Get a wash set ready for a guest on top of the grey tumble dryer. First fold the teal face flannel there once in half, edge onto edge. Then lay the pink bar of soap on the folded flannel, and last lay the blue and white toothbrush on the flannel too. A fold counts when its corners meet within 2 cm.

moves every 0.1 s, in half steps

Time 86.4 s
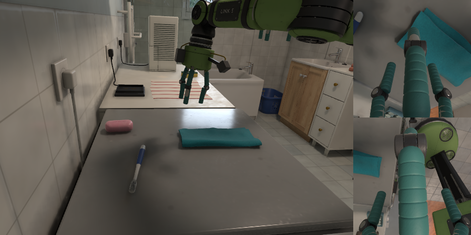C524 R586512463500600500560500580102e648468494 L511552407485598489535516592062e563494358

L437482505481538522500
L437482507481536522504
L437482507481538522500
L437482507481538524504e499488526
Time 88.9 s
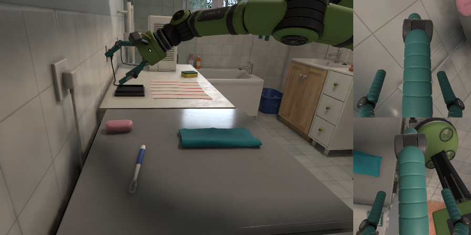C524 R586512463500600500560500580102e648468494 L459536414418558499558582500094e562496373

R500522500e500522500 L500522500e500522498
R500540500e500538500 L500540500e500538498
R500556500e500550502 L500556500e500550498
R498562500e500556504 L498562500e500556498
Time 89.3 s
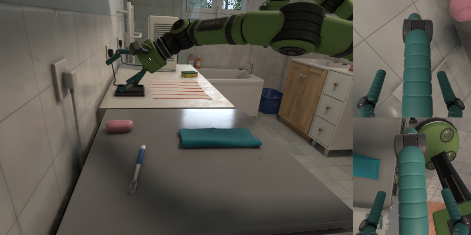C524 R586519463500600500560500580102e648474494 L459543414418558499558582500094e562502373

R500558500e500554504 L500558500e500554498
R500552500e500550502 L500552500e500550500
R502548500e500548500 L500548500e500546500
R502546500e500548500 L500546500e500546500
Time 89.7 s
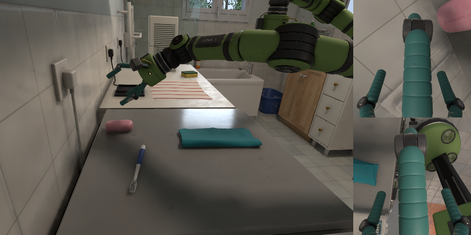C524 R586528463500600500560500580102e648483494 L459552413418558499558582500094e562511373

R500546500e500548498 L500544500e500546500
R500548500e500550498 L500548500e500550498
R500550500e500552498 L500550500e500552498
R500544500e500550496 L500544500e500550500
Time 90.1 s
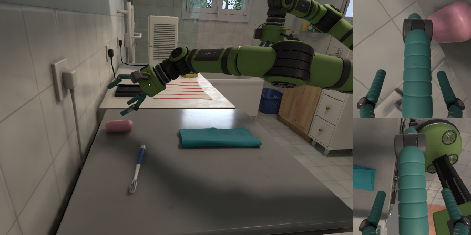C524 R586537463500600500560500580102e648491494 L459561413418558499558582500094e562519373

R500528500e500536496 L500530500e500536500
hold
R500502500
hold
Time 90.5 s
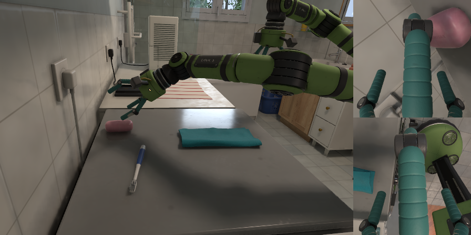C524 R586539463500600500560500580102e648496494 L459563414418558499558582500094e562524373

hold
hold
L488528501500502500504
L480552502500502498506
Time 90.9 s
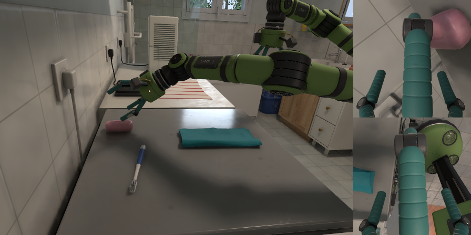C524 R586540463500600500560500580102e648496494 L458565414419558500558581500098e562524373

L474564501
L476560501
L482548500
L488540501
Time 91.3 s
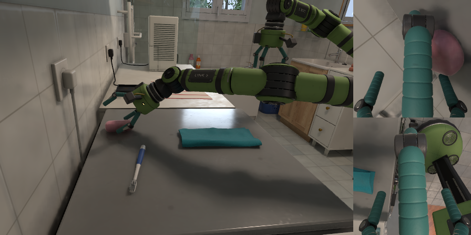C524 R586540463500600500560500580102e648496494 L454575414419559500559581500100e561532380

L492526499
hold
hold
L498506500500500500485
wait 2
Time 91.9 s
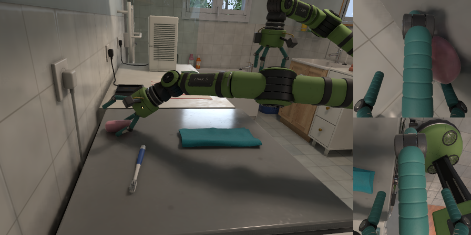C524 R586540463500600500560500580102e648496494 L454577414419558500558581500100e562535382

hold
hold
hold
hold
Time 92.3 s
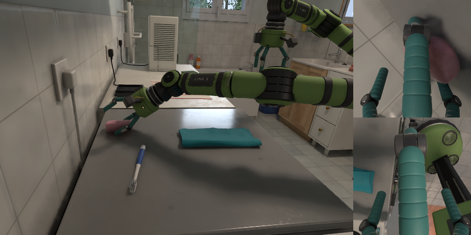C524 R587540463500600500560500580102e648496494 L454577414419559500559581500086e562535382

hold
hold
L496506498500500500486
hold
hold
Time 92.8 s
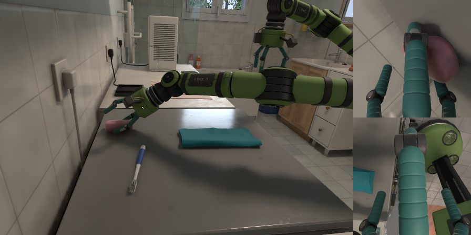C524 R586540463500600500560500580102e648496494 L454577414419559500559581500073e562535382

hold
L498506500500500502488
hold
L498506500
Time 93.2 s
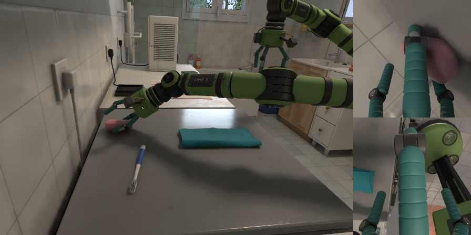C524 R586540463500600500560500580102e648496494 L454577414419558500558581500066e562535382

hold
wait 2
L498506500500500498504
hold
hold
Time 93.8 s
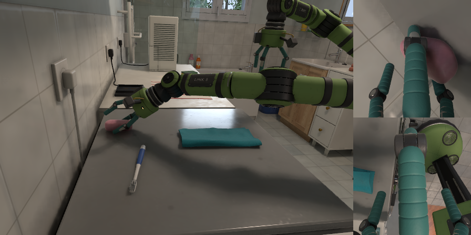C524 R586540463500600500560500580102e648496494 L454578414419558500558581500065e562535382

hold
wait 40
L498506500500500500490
hold
hold
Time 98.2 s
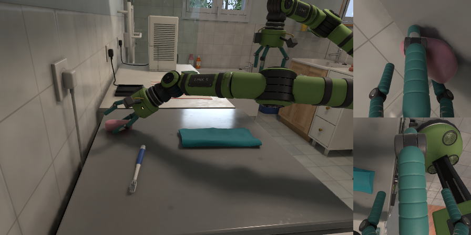C524 R586540463500600500560500580102e648496494 L454578414419558500558581500064e562535382

hold
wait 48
L502492500
L508472499
L516448500
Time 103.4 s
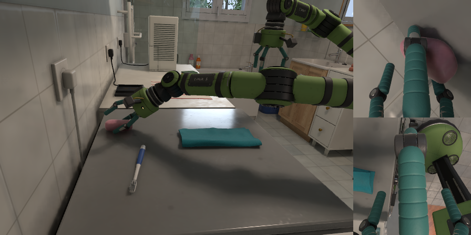C524 R586540463500600500560500580102e648496494 L454577414419559500559581500064e561534380

L520434500
L518442500
L510466501
hold
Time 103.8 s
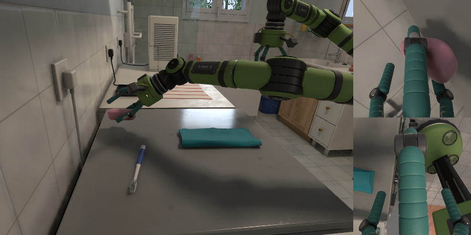C524 R586540463500600500560500580102e648496494 L457567414419558500558581500064e561527375

hold
hold
L502498500
hold
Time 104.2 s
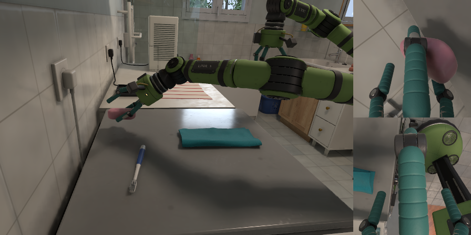C524 R586540463500600500560500580102e648496494 L457567414419559500559581500064e561527375

hold
hold
hold
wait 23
L531484493e505468458
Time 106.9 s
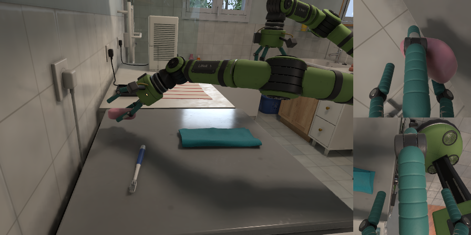C524 R586540463500600500560500580102e648496494 L457567414419558500558581500064e561527375

L564472487
L599468477
L622478473500498498500
L630490472500496498500
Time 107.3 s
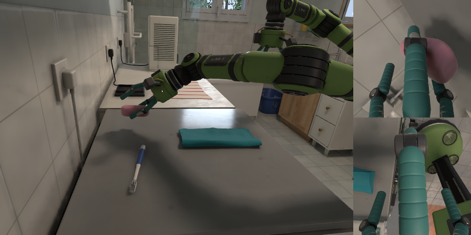C524 R586540463500600500560500580102e648496494 L471563411419558500558581500064e563520359

L634498475500494498500
L634504473
L634502473500494500500
L634502473498494500500
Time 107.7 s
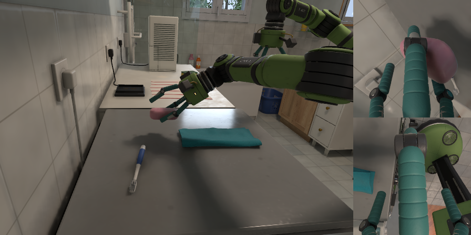C524 R586540463500600500560500580102e648496494 L494563406419558498558581502064e568519344

L634504473498492500500
L628514474
L619528475500494498500
L587546481
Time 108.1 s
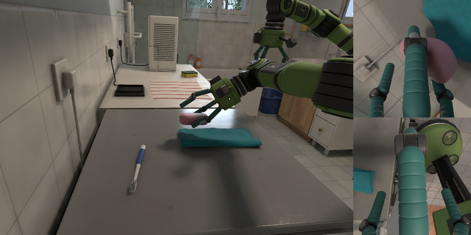C524 R586540463500600500560500580102e648496494 L516564402419558495558581503064e571522336

L550558487
L519556496
L506546499498498500504
L502528500500500500500
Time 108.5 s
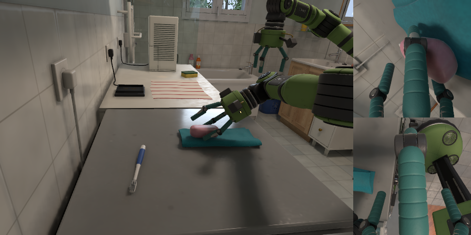C524 R586540463500600500560500580102e648496494 L522573401419558494558581504064e570525336

L502514500500500500490
hold
hold
hold
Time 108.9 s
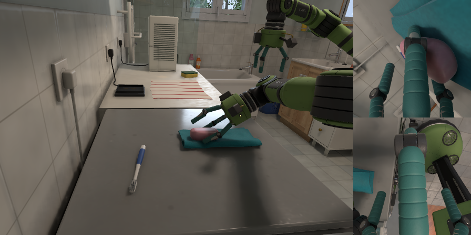C524 R586540463500600500560500580102e648496494 L522575401419558494558581504064e570526336

L500500500500500500504
hold
hold
L500500498500500500490
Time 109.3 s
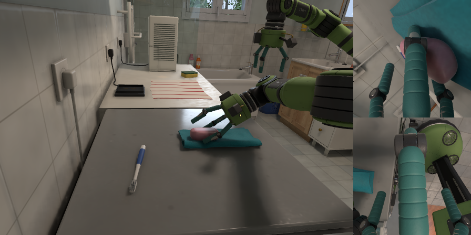C524 R586540463500600500560500580102e648496494 L522575401419558494558581504065e570526336

hold
hold
L500500500
L500500500500500500504
hold
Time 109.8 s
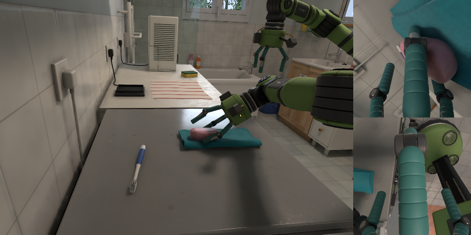C524 R586540463500600500560500580102e648496494 L522575400419558494558581504064e570526336

hold
L500500500500500500490
hold
hold
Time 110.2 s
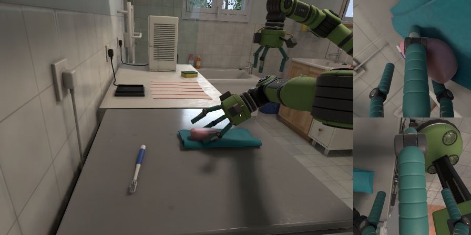C524 R586540463500600500560500580102e648496494 L522575400419558494558581504064e570526336

hold
L500500500500500500504
hold
L500500500500500500490
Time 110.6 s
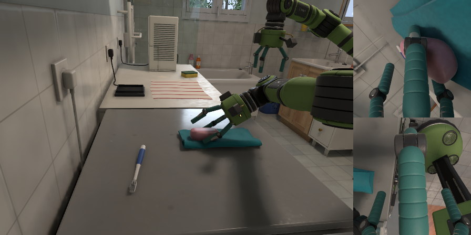C524 R586540463500600500560500580102e648496494 L522575401419558494558581504065e570526336

hold
hold
hold
L500500500500500500504
hold
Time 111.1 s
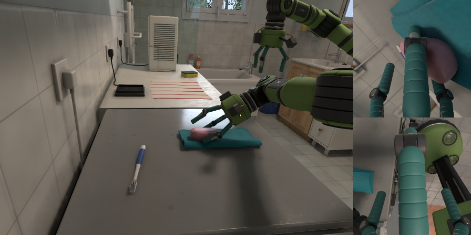C524 R586540463500600500560500580102e648496494 L522575401419558494558581504064e570526336

hold
L500500500500500500490
hold
hold
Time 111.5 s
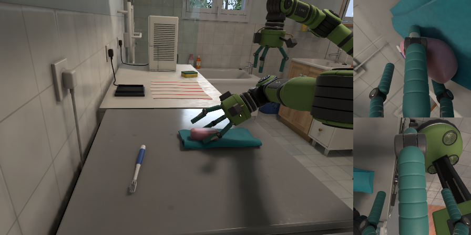C524 R586540463500600500560500580102e648496494 L522575401419558494558581504064e570526336

hold
L500500500500500500504
hold
hold
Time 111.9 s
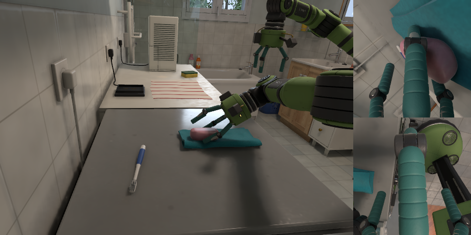C524 R586540463500600500560500580102e648496494 L522575401419558494558581504065e570526336

L500500500500500500490
hold
hold
hold
L500500500500500500504
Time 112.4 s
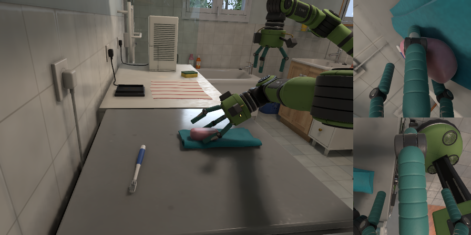C524 R586540463500600500560500580102e648496494 L522575401419558494558581504064e570526336

hold
hold
L500500500500500500490
hold
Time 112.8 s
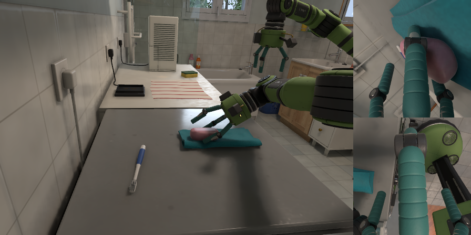C524 R586540463500600500560500580102e648496494 L522575401419558494558581504065e570526336

hold
hold
L500500500500500500504
hold
hold
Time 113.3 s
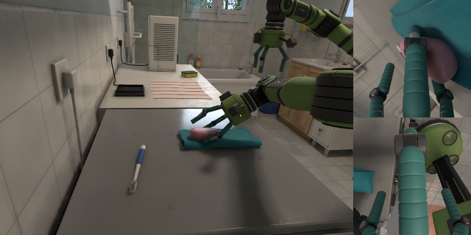C524 R586540463500600500560500580102e648496494 L522575401419558494558581504064e570526336

L500500500500500500510
L500500500500500500504
L500498500500500500507
L500496498
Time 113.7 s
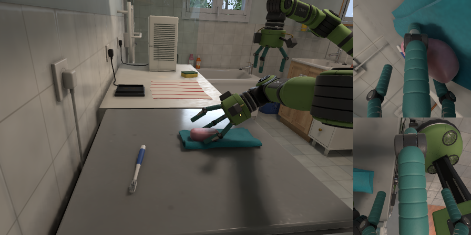C524 R586540463500600500560500580102e648496494 L522575401419558494558581504071e570526336

L500494500
hold
L500498500
hold
hold
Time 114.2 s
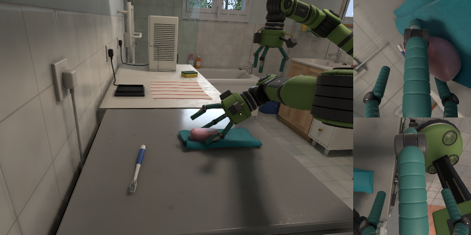C524 R586540463500600500560500580102e648496494 L522574401419558494558581504080e570525336

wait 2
L500494500
L502468500
L504438498500498498500e509474493
L495424491502494496500
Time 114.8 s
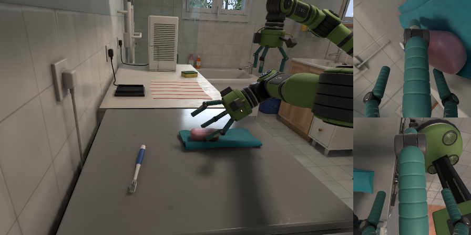C524 R586540463500600500560500580102e648496494 L522570401419558494558581504080e571524335

L480432480503486494500
L459460467505476492500
L444486458507468489500
L435504453508462487500
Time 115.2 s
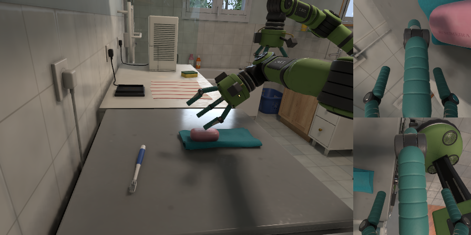C524 R586540463500600500560500580102e648496494 L517561396423562486561578513080e572521335

L431510448508460487500
L431510448508460487500
L432510446508460487500
L431510448508462487500e487492531
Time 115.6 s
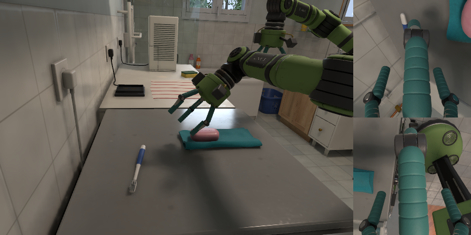C524 R586540463500600500560500580102e648496494 L505563387434569472562572531080e570521338

L431510448508460487500e486490537
L431510448508460487500e483492544
L431510448508460487497e480496554
L429510448508462487497
